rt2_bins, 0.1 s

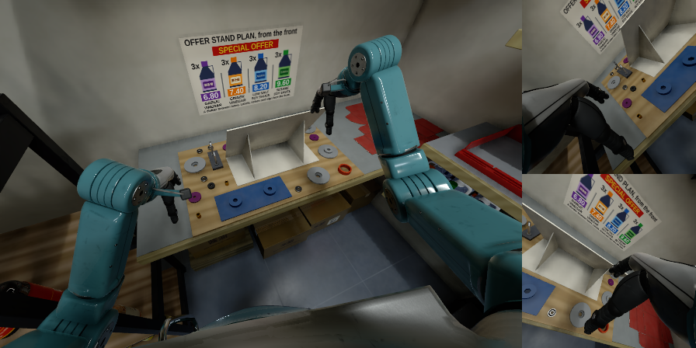R 568 -277 343, -1 0 -100, 100 0 -1, 96, tips 15 -12 123, 21 106 124, 4 106 125. L 412 165 247, 0 0 -100, -100 -9 0, 96, tips 15 12 123, 21 -106 124, 4 -106 125. Base. Camera 99 -13 668, 65 -11 -75, -16 -99 0

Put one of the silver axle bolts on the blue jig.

0 128 128 128 128 128 128 0 128 128 128 128 128 128 128 128 128 130 142 126 128 128 132 0 128 128 128 128 128 128 128 128 128 128 128 128
